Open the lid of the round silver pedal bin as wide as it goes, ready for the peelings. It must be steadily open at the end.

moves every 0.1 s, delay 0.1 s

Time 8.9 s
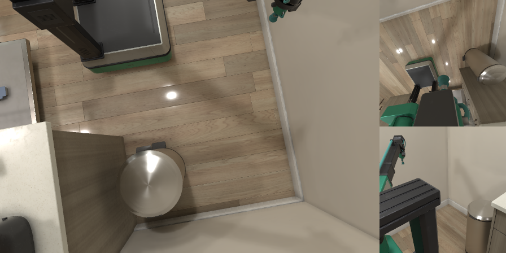C586 R554672341500600500517500401040e534631354

hold
R494505496499502498500
R486512490497505495500
R475520482495509492500
R468526476493512490500
R464530474492513488500
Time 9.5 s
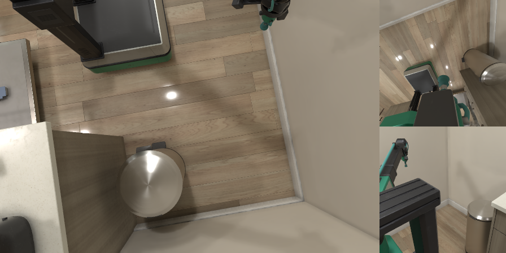C586 R547678336508600495507494400040e526635352

R463531473492513487500
R462530473492514487500
R463529473492514488500
R463531473492514488500
R464530473492513488500
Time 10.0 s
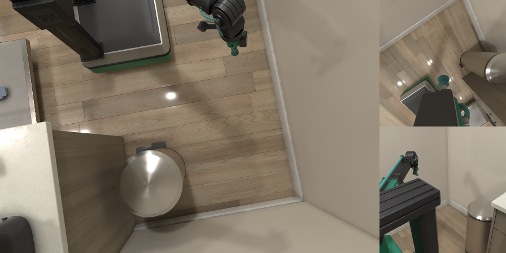C586 R528694322526594477481482404040e500651350

R462531473491514487500
R463530473491514488500
R462531473491514488500
R464530473492513488500
R462530473491513487500
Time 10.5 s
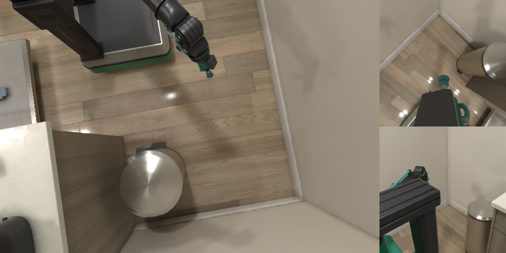C586 R509710308537581456453475415040e477670348

R462530472491513487500
R463530473491512488500
R462532472490513488500
R461532472490513488500
R461532472490513487500
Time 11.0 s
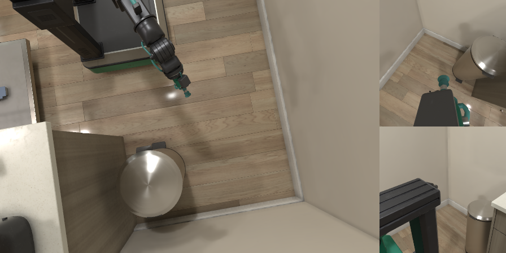C586 R489726293542563435430476432040e458690346

R462531472490512488500
R462531472489511488500
R461532471489511488500
R462531472489511488500
R461532471489511488500
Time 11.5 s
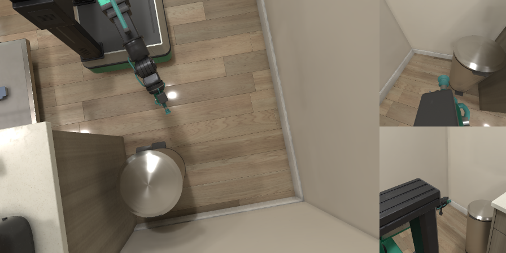C586 R470742279538540417414483452040e443712342

R460532471488510488500
R459532471488509489500
R460532471488509489500
R463530473489508490500
R467527476489507491500
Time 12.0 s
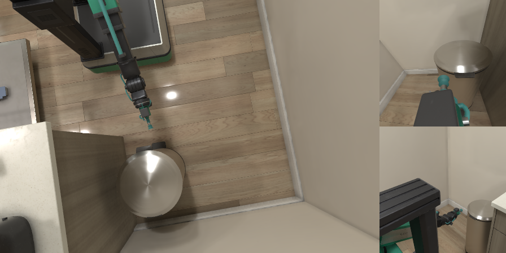C586 R450759264529514405405494470040e430737332

R474521482491505493500
R482515486494504495500
R489509492497503497500
R496504497
hold
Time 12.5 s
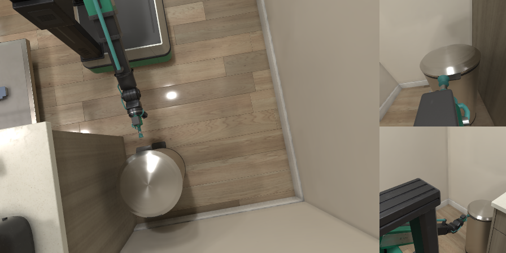C586 R439767257523500403403500477040e424753325

R500499500500500500500
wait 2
R500503500
R500510500e500511500
R500519500e500519500
R500525500e500525500
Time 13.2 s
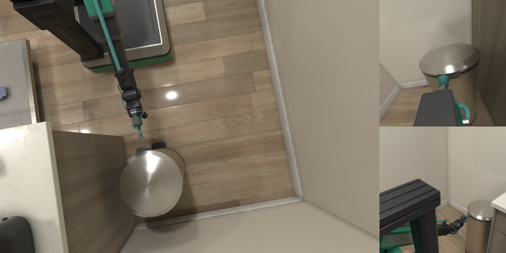C586 R439770257523500403403500477040e423755324

R500525500e500526500
R500524500e500524500
R500519500e500520500
R500510500
hold
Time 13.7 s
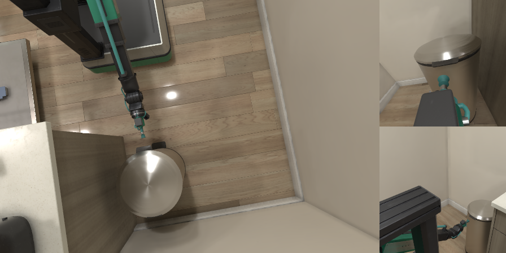C586 R439782257523500403403500477040e423768324

hold
hold
hold
R500511489
R500520477499501499500
R502516470
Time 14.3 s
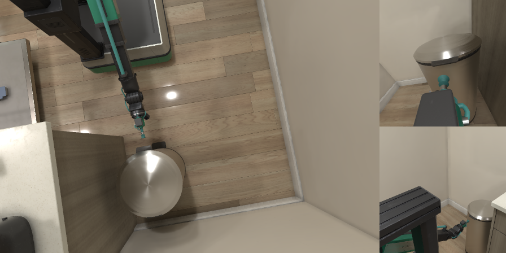C586 R439783256523500403403500477040e423769323

R504503472
R503491481
R502485489
R501478495
R500474498
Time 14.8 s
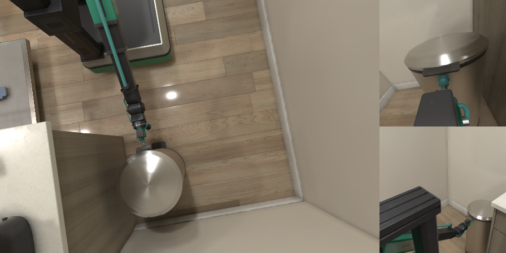C586 R440784244522499402402500478040e425771312

R500467497
R501460494
R502454488
R503451482
R504454476
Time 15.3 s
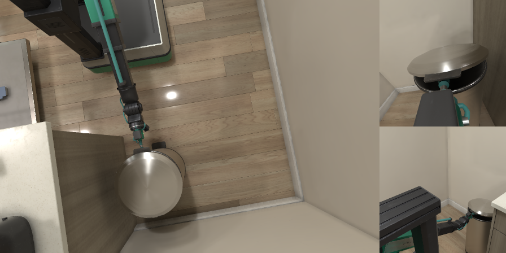C586 R441766241522499402402500478040e425756310

R505455471
R506459466
R507461462
R507464460
R507465459500501500500
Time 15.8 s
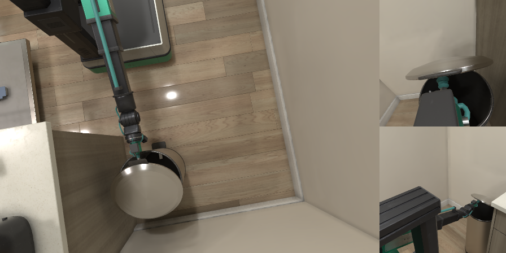C586 R443744226522499402402500478040e428737297

R507465458
R508467458
R508469457
R508472456
R508475453
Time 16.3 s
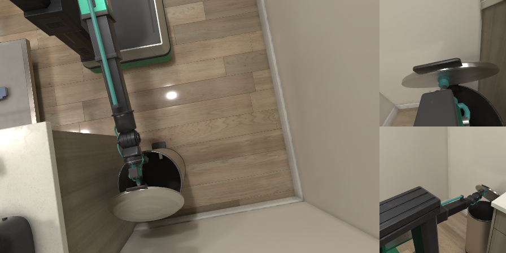C586 R447726205521500402402500479040e432722276

R508480451
R509483449
R509488449
R508492454
R507496462
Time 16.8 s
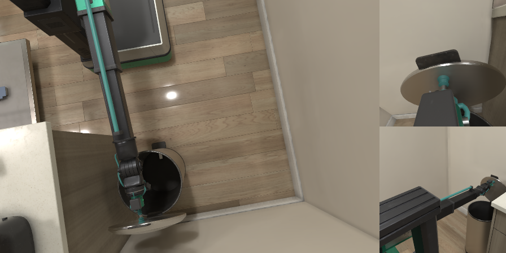C586 R451716179521500402402500479040e436714251

R506498469
R504500477
R502500488
hold
hold
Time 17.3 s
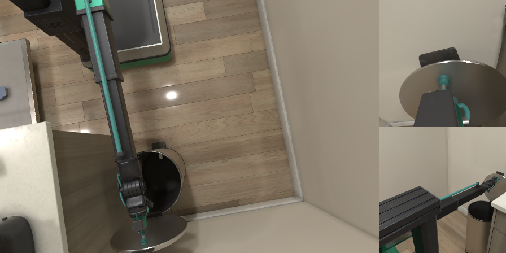C586 R454715165521499402402500479040e439713236

hold
R497499513
R494497527
R491495542
R490495549
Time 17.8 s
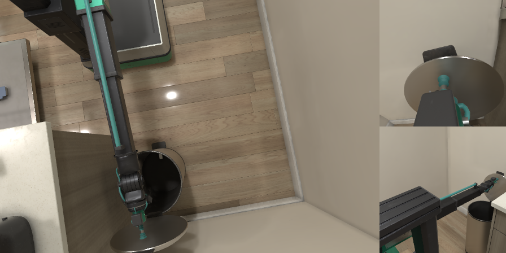C586 R452714172521499402402500479040e438712241

R489495553
R489494554
R489494554
R489494554
R489494553
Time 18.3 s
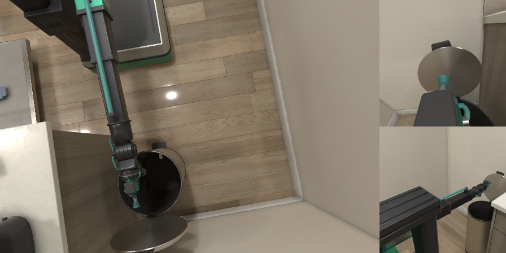C586 R447712199521500402402500479040e432710268

R488494553
R488494553
R489495551
R491495545
R493496535
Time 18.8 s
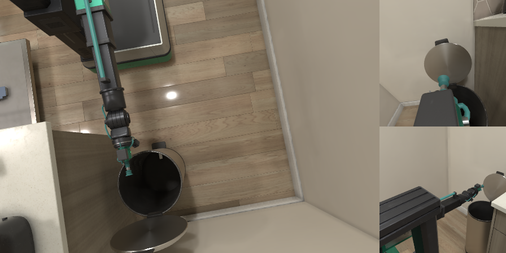C586 R441709226521500402402500479040e426707295

R496498519
hold
hold
hold
hold
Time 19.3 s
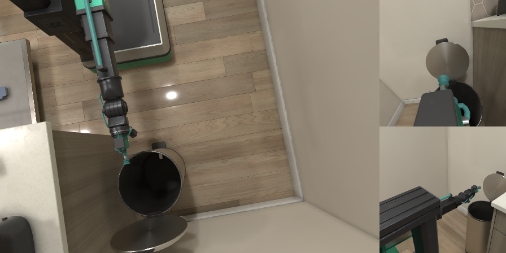C586 R439708233521500402402500479040e424706305

hold
hold
hold
hold
hold
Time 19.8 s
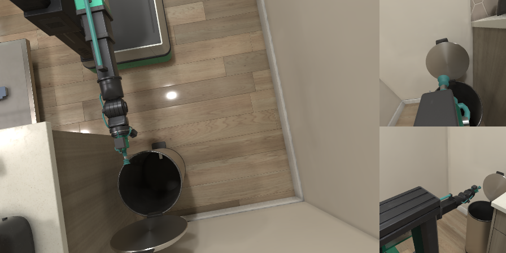C586 R439708233521499402402500479040e424706305

hold
hold
hold
hold
hold
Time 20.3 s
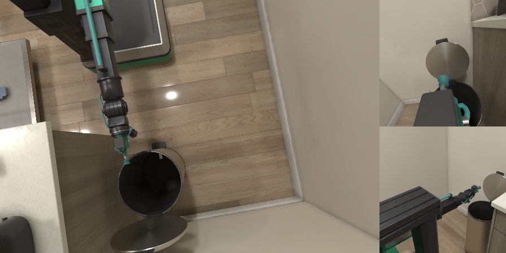C586 R439708233521499402402500479040e424706305

done
